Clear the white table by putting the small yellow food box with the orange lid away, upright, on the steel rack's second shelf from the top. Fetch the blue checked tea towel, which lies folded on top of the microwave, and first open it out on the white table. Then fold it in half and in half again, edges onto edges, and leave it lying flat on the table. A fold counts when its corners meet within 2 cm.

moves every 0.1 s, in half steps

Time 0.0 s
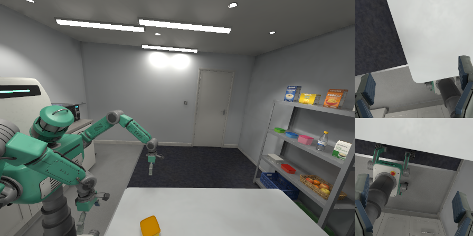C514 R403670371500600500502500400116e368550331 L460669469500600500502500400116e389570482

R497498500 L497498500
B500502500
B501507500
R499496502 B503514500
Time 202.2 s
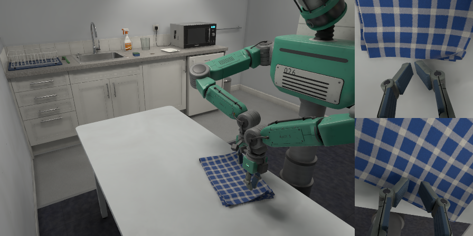C525 R577664480500600500450500587019e532580545 L575658437500600500587500549007e624563381

R500516513 L568508550500514500500
R500518513e501514511 L567510547502514499500
R502520513e501518511 L557512541502512499500
R500522509e504520507 L542512530
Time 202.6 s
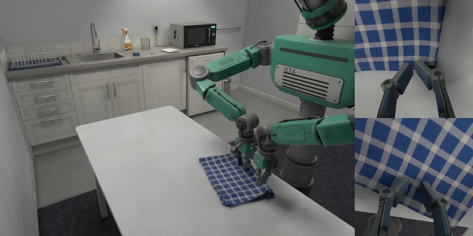C525 R577668482500600500450500587019e532583547 L587661446500600500591500541007e623564381

R503522505 L531516522
R504522503 L523518515
R503518501 L517514511500502500500
R501512502 L513508507
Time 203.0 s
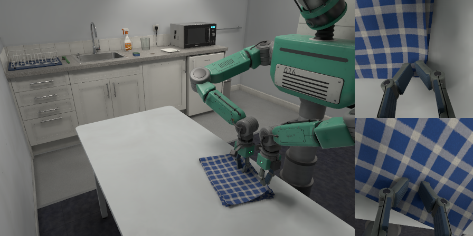C525 R577673482500600500450500587019e533586547 L591664449500600500592500540007e623567383

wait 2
R501502502
hold
L501500502
L503506501
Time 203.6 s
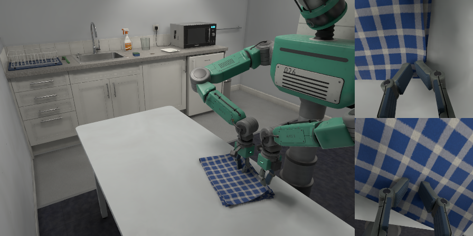C525 R577673482500600500450500587019e533586547 L592665449500600500592500540007e623567383

L504514503
L505522502
L504524500
L507516492e505514497
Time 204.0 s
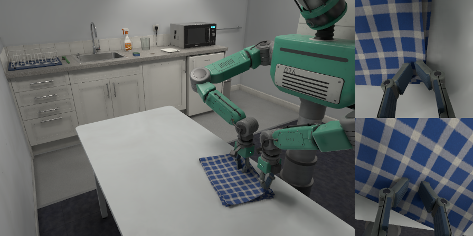C525 R577673482500600500450500587019e533586547 L592669449500600500592500540007e622570384

L509504487e511508490
L511496483e513502486
L510494484e512496487
L510494484e512494487
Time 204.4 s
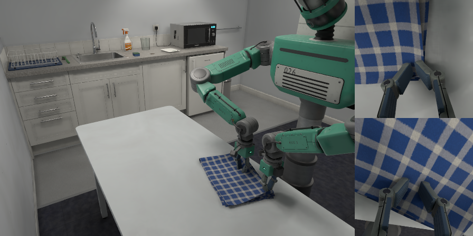C525 R577673482500600500450500587019e533586547 L594670446500600500592500540007e625570381

L510498484499500498500e512498487
L510500484
L509502482
L508504485
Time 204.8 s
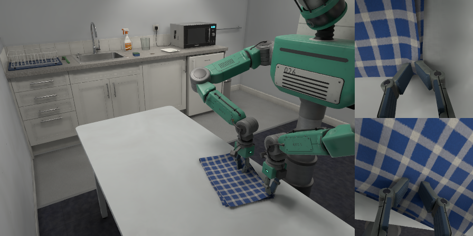C525 R577673482500600500450500587019e533586547 L596670442501600500592499540007e627570379

L509506487
L506508490
L504510495
L502508499
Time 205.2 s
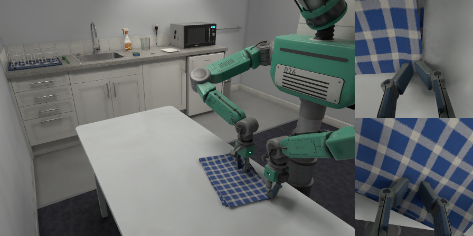C525 R577673482500600500450500587019e533586547 L597672440501600500592499540007e628571378

hold
hold
hold
hold
L503496501
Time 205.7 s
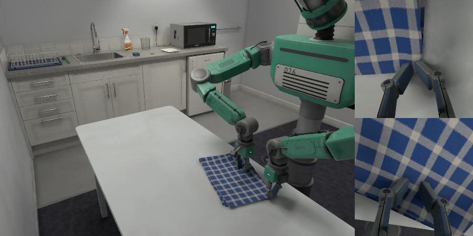C525 R577673482500600500450500587019e533586547 L597672440500600500592500540006e628571378

L501478502
L497460504e502478495
L482448509e496472500
L469446518e484474513
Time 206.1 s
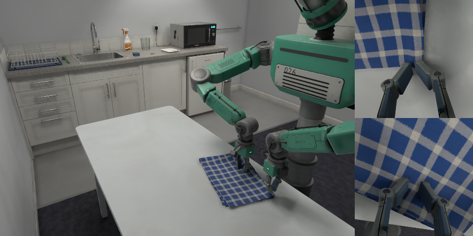C525 R577673482500600500450500587019e533586547 L594665441500600500592500540007e628567377

L462454522
L467464519
L481478512
hold
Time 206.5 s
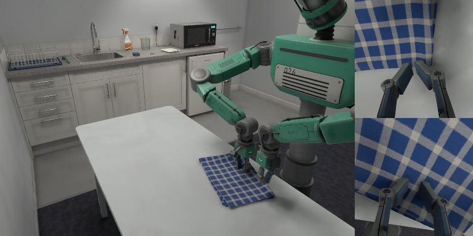C525 R577673482500600500450500587019e533586547 L589659444501600500592499540007e624562380

hold
hold
R501494502 L495498498500496500503
R502484504502500499500 L486496494501490502507
R502466504 L471494488499482503500
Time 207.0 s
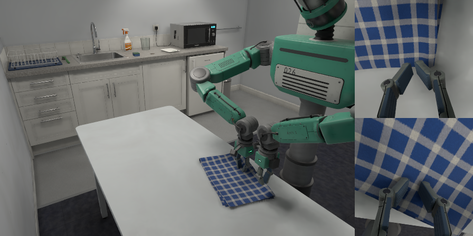C525 R577671483500600500450500587019e533585547 L587659443500600500590500544007e624562380

R500448504500500500507 L461492482498474501511e500504500
R497436511e487466518 L453494479500468500500e499512503
R493430517500500500515e486464525 L451500478500464500503e497514504
R490424525e483456533 L448504477499462503500e491514509
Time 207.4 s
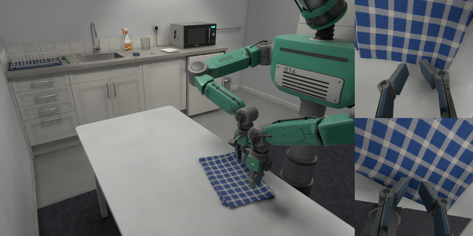C525 R576659485500600500450500587026e531578550 L576659439500600500577500564021e624564381

R488422529502500499522e484452535 L446506478498462501503e488514513
R487420531e486450539 L446506478500460500500e488516513
R489420531502500499508e489450539 L446506478500460500504e486520516
R489420531500500500500e490450541 L446506478499462503500
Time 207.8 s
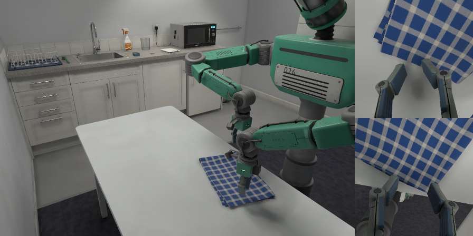C525 R573642491501600500450500587049e528568558 L565660434501600500556500583028e622567384

R489420531500500500508e492452542 L448506477499462503503
R489422531e496456540 L450506476499462503500
R489428526 L453504479500464500500
R492446520 L465504484500474500500
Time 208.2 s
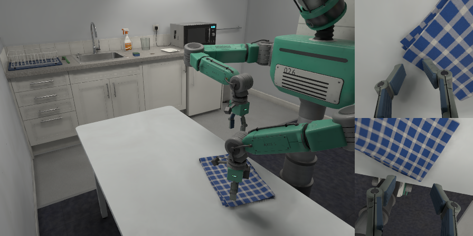C525 R570628497500600500450500587057e526558567 L555662429501600500533500594031e619570388

R496462513 L477500489498482501500
R501482506 L491498496499492503500
R501492502500500500503
L502498499
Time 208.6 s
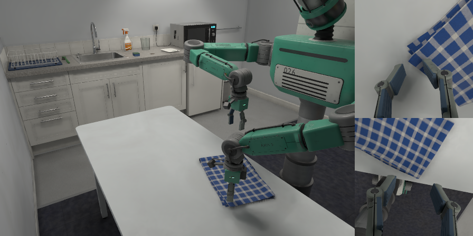C525 R569624498501600500450500587057e526555569 L552662429500600500528500596031e618570389

L502498499
hold
hold
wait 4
R504496498
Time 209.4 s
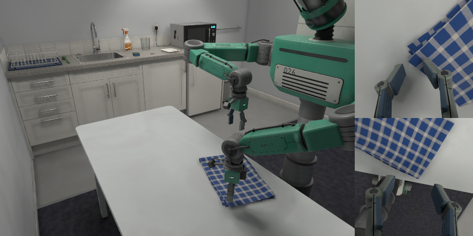C525 R569624498501600500450500587060e526555569 L552663428500600500528500596031e618571389

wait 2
R504498498
hold
L504498498500500500497
L506508495
